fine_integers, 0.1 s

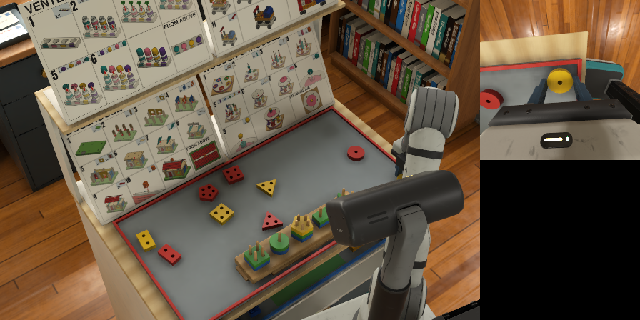R 457 -308 873, 0 0 -100, -98 -21 0, 51. Base. Camera -503 559 2299, 63 -24 -74, -38 -92 -3
45730,-30789,87263,-24456,19713,-9,5069,0,0,0

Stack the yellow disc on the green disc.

45612,-30081,90241,-24457,19716,-16,4674,-6,2,-1
